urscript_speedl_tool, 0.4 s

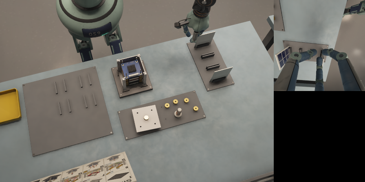R 234 997 701, -3 100 -1, 13 1 99, 17, tips 0 -17 146, 14 9 147, -14 8 147. Base. Camera 1136, 0 91 41, 100 0 0

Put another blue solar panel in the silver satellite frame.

speedl(in_tool([-0.141, 0.104, 0.025, -0.01, -0.03, -0.84]), a=5)
rq_move(225)
set_thumb([0.000, 0.000, 0.000])
set_index([0.000, 0.000, 0.000])
set_middle([0.000, 0.000, 0.000])
set_base([0.000, 0.000, 0.000])
